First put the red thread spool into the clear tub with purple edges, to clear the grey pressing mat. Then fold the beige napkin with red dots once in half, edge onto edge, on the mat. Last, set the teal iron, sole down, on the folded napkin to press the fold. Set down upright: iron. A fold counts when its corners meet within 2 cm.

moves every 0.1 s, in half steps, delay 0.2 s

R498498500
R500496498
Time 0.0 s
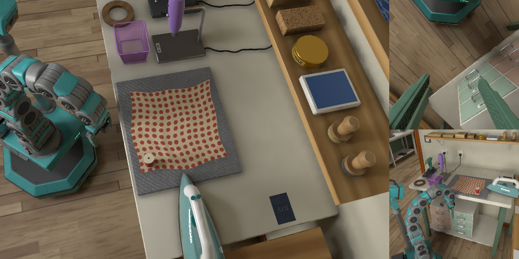C567 R440819368500600500551500586080e385749391

R500484498e502484500
R498468500e500466500
R498456500e500456500
R498448500e500456500
R500448498e500456498
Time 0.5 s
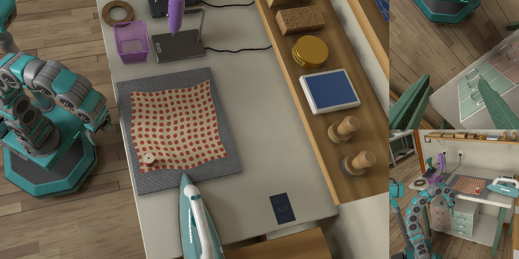C567 R440814368500600500551500586080e385746391

R500454498e500458500
R498460500e500458502
R498458500e500458502
R498456500e500458500
R498458500e500460500
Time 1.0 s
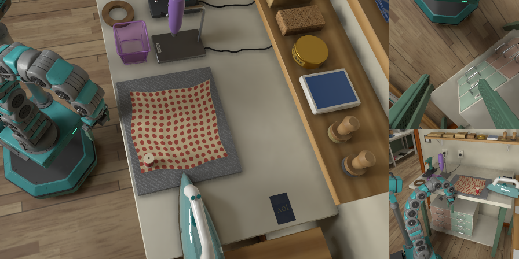C567 R440801368500600500551500586080e385734391

R498466500e500462502
R500480498e502472502
hold
hold
hold
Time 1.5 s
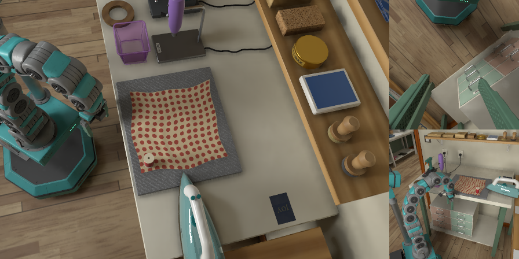C567 R440793368500600500551500586080e385724391

hold
hold
R496492497499506496500
R497482493497516493500
R496468489496528489500
R495456485495538483500
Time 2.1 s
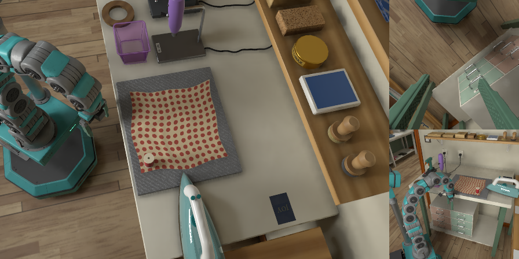C567 R440792367502600499554500584080e385723392

R493444482496548477500
R492436480499556475500e452488517
R492434480501558472500e448486506
R494434478506556471500e445488502
R492432478510556469500e447490498
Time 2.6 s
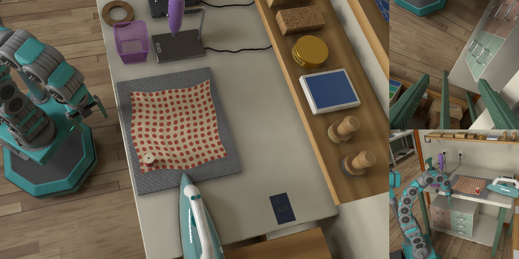C567 R439778363518598492583489555080e375721396

R494432480512556468500e453492503
R494434480516554469500
R496436481521552467500
R507440483523550466500
R519444485527548466480
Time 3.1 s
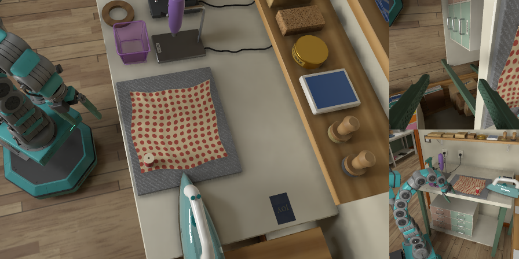C567 R437760358541590488591459504080e362718397

R536452491530546469500
R550458495532542470500e502500492
R561464500535540468500e506502491
R567466501537540466500e511502494
R569466503541536469500
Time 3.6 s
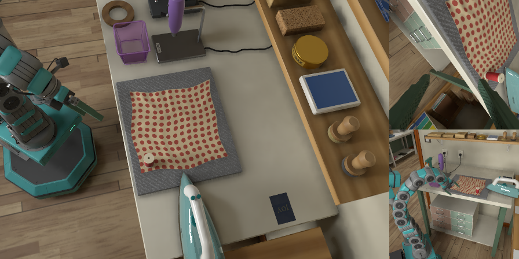C567 R446746356561579488567441454074e359717396

R569466503543534469500
R567468503546532470500
R566464505549530469500
R566464505550528471500
R566464505552526471500
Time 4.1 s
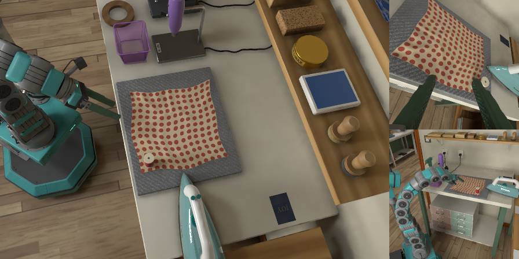C567 R464737357577563494530456415060e364718393

R558470503550522475500
R549474501545516480500
R536484503533510486500
R522490500520506490500
R508494500
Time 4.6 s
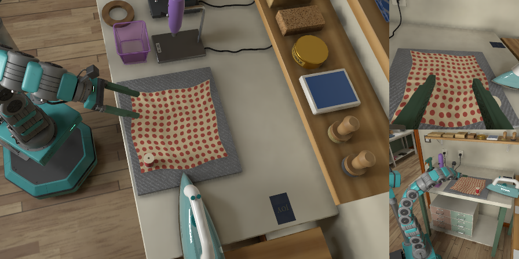C567 R480729358588547502505494400060e370719388

hold
R500498500500500500500
hold
hold
hold
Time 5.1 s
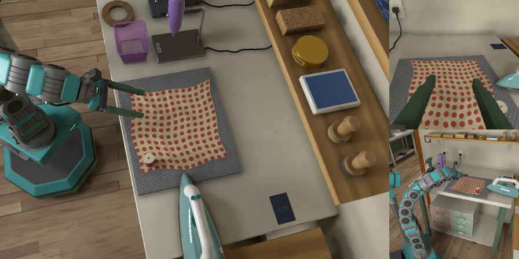C567 R482728358590544502503500400060e371719387

hold
R496500497
R496498497
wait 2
R498500498
hold
R497502493500502500500
R496506487501504504500
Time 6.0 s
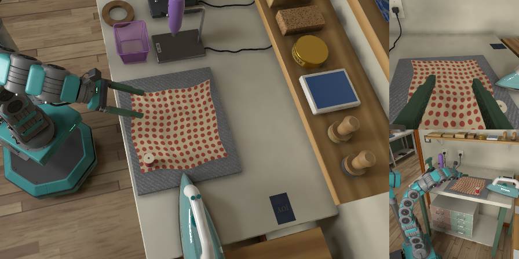C567 R482728358590544502503500400060e371719387

R497514475500504510500
R497524461499508516500
R496532446500512522500
R494538438501514527500
R493546429503514529500
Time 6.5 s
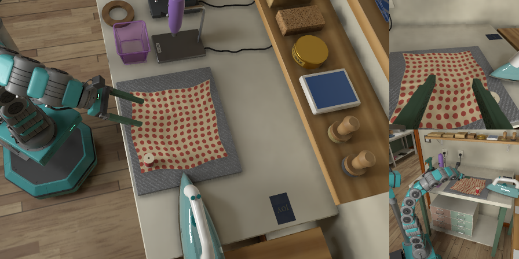C567 R482732351585552498497500400060e375719386

R492546427504514531500
R490540433505514527500
R493536442504512523500
R494526458502510519500
R495518471502506513500
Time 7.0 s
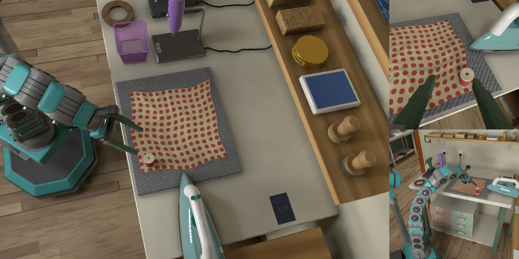C567 R480744334567573490484501401060e388720374

R497508485501504506500
hold
hold
hold
hold
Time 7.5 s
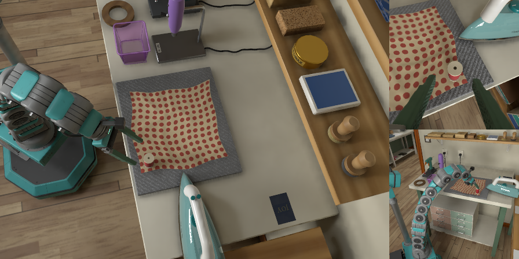C567 R479748328560579487480500402060e393722368

R502504498500498500490
R507510495
R515520495
R522528494
R526534493
R526536493
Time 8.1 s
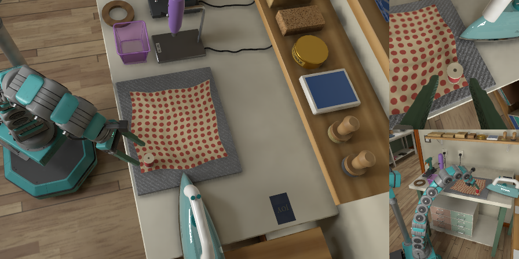C567 R482751328560579488481500402050e395722367

R523532496
R519524496
R511516498
R504508499
hold
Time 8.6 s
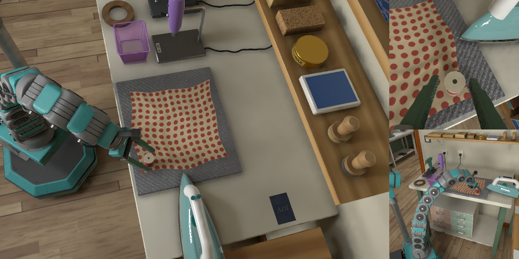C567 R489760326560579488481500402050e400725367

hold
R498498500500500500470
hold
hold
hold
hold
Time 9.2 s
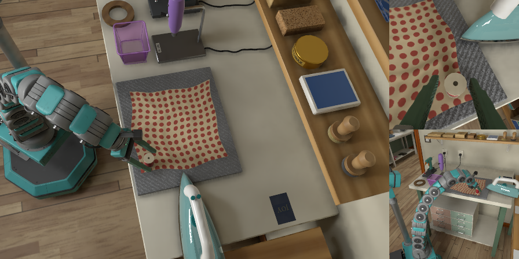C567 R489761326560579488481500402050e400726368

hold
hold
hold
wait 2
R494490501
R487480504
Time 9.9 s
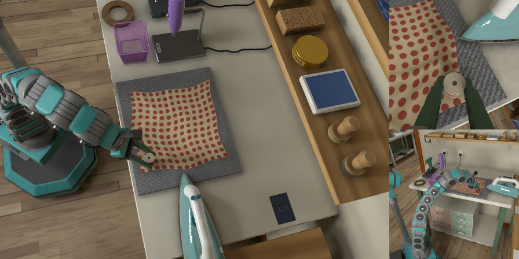C567 R489761326560579488481500402029e400726368

R480466510
R473456521500498498500
R468452539502494498500
R464452558502490500500
R462460580500484500500
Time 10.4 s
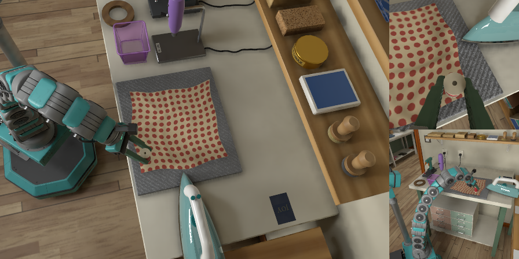C567 R486754329561578488481500402029e397724369

R461466596500480498500
R462470605500478498500
R464474603500478500500
R463474605500478500500
R462476605502478500500
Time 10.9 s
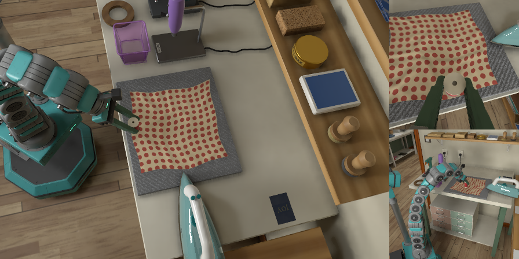C567 R477744351563577497495500400029e387719380

R465476605502476498500
R473478609500474498500
R483486609502472500500
R493494611502470500500
R498498614502468500500
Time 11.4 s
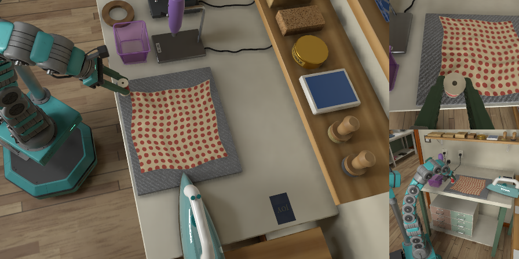C567 R468738380564576510517499401029e376717393

R502498616502466500500
R502498615502464500500
R503500611500464500500
R503500600500468500500
R504500586502472500500
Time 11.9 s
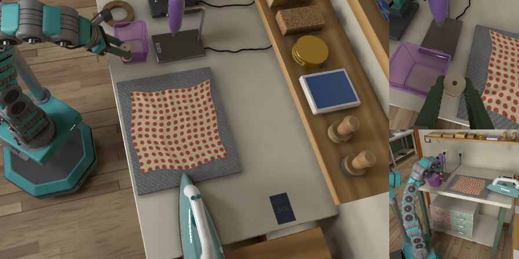C567 R468737412558576529545500410029e378717399

R502498564502480500500
R501498539502488500500
R501498518502494498500
hold
hold
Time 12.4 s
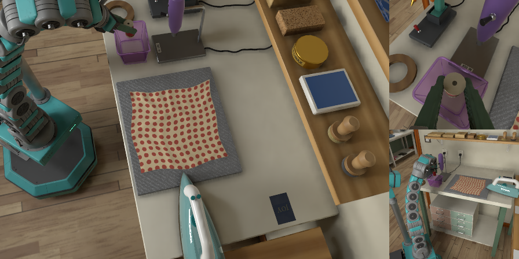C567 R468737432550577540563500422029e384718401

hold
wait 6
R500508500500500502500e499498496
R500520500e498500500
R501536504495500503500e495506517
R501550504495502505500
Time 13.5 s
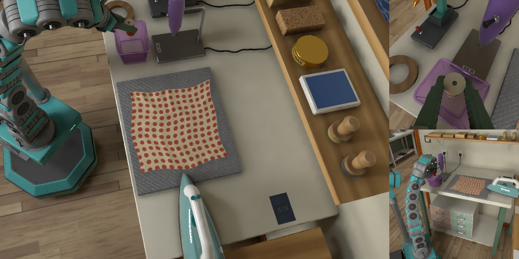C567 R469738433550576541563500423029e384717400

R501560506495500507500
R503558507495500505500
R503554507495502503500
R503548505e493508513
R504540503e498504502
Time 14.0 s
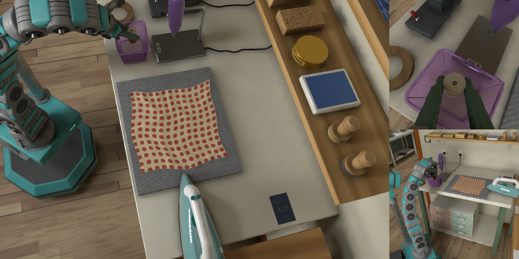C567 R470751435546580538564500423029e382720406

R504530503e499504504
R502522500e499504504
R502514500500500500510e502502498
R500504500500500500509
hold
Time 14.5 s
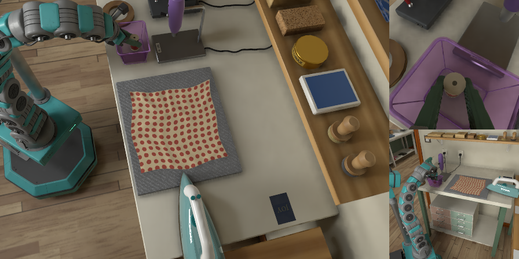C567 R471762436546581537563500422029e381722408

hold
hold
hold
hold
hold
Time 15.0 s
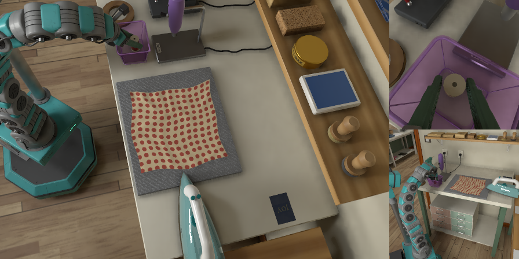C567 R471763436546581537563500422038e381722408

R498492498
R496482497
R493466493
R492454488
R487446481502502498500
R485442475503504496500
R487450461505508493500
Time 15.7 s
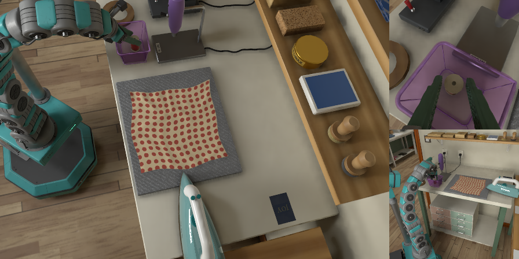C567 R470756435546581537563500422038e381720406

R492462447511512488500
R497474432514518482500
R505486423514522480500
R505496420512524478500
R508510418510528478500
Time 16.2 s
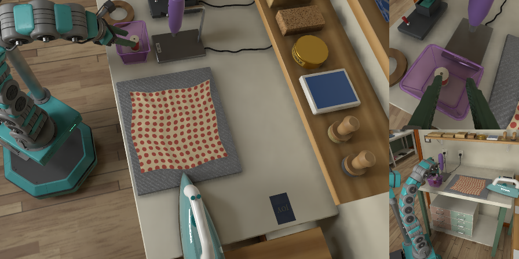C567 R468744423557573538555500417038e373718399

R506526414508530479500
R504538413506530481500
R505544420503530484500
R503542431500526488500
R504532450500520492500
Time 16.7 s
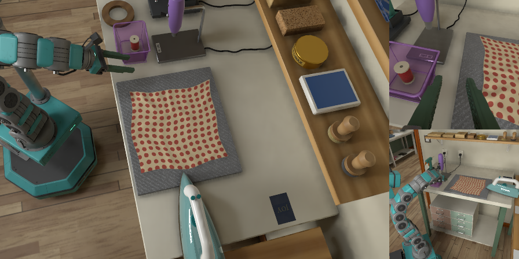C567 R469749401577556528534501406038e357723395

R500520467499514494500
R499508484
R499504494
hold
hold
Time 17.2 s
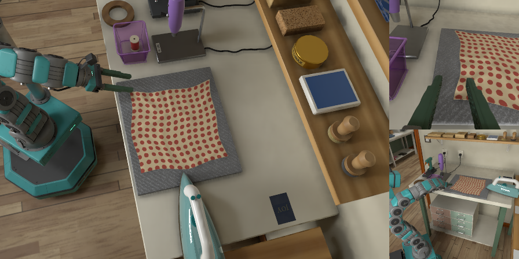C567 R470756390585550517519500402038e352726395

hold
hold
R501500496
R501500496502500500500
hold
R500500498
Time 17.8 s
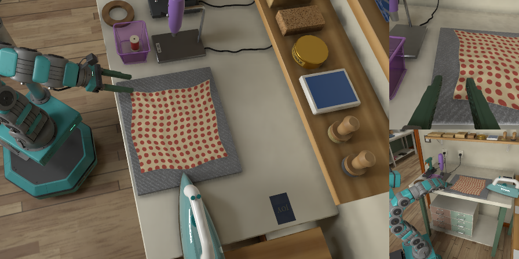C567 R470756390585550516519500402038e352726396

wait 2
R501504496500500500483
R501510494
R504518491
R505524487
R507530485
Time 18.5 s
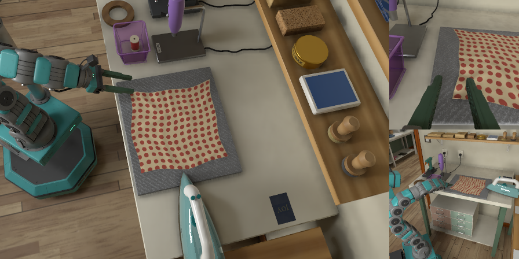C567 R470757389585550517519500402037e353727395

R507530487
R504528491
R501522494
R499514496
R498508498
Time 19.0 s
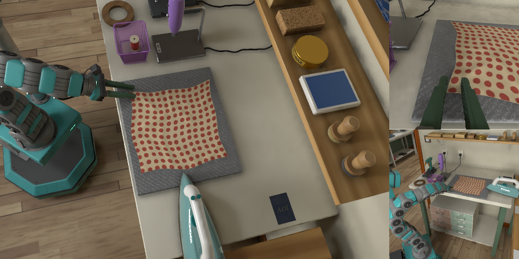C567 R472765387585550517519500402021e353728391

hold
R500508498500500502490
R500508498499500504490
R500508498499500504490
hold
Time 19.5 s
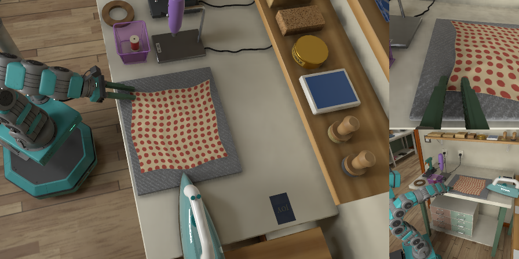C567 R472766386586549516519500402021e353729390

hold
hold
R500508498499500504490
R500508498500500502494
R500508498500500502494
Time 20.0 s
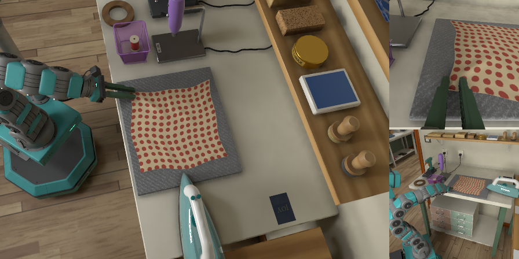C567 R472766386586549516519500402012e353729390

R500508500501498504494
R502508500
hold
R502508498500500502500
R502508498500500502490
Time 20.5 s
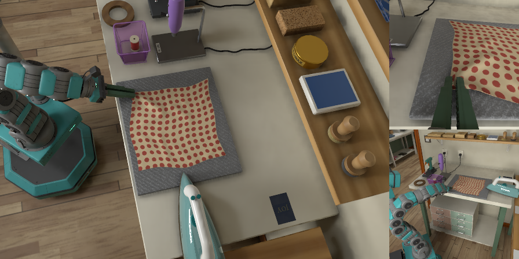C567 R472766386586549517519500402005e353729390

hold
hold
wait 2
R504500501
R508488502
R515466505e517486505
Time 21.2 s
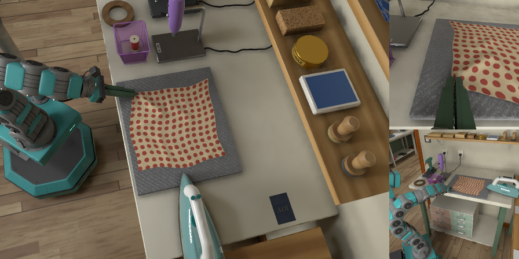C567 R472766386586549516519500402001e353729390

R521448506500498502500e525480507
R531434510e537478511
R540430514500496500500
R553438518500494500500
R565450523502494502500
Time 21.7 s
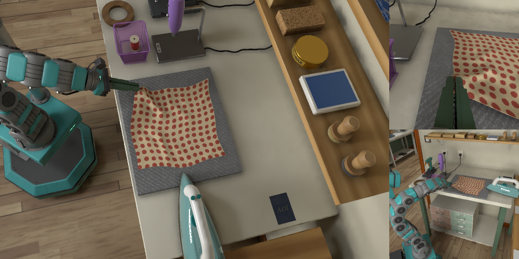C567 R477756388584551517520500402001e359725393

R572466528502494502500
R578480529500492500500
R580496530500492498500
R580510530502494500500
R576524529502494500500
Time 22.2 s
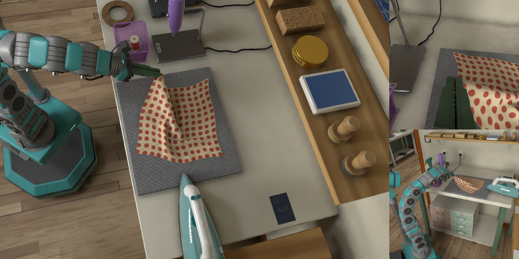C567 R494744395581554521525500403001e380722394

R570536528500494500500
R561546524500494498500
R549548522500494498500
R536542515
R526536511500498500500
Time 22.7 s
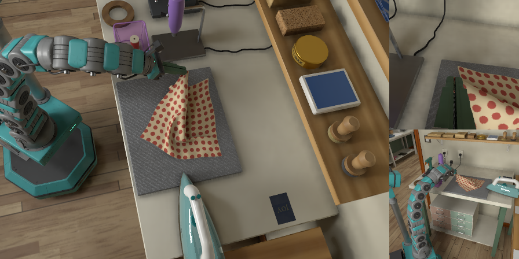C567 R515753403579556525530500405001e400726393

R513526507
R506514503500498500529
R500504500
hold
hold
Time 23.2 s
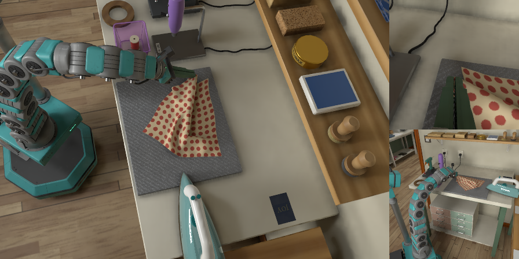C567 R521762405578556527532500405001e406729393

hold
hold
hold
hold
hold
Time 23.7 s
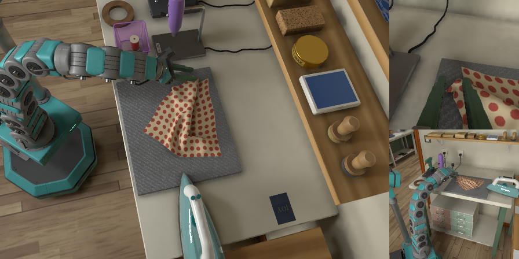C567 R522762405578556527533500405030e406729393

hold
hold
hold
R496496501
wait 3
R496490499
R491482496500502498500
R483474484500504498500
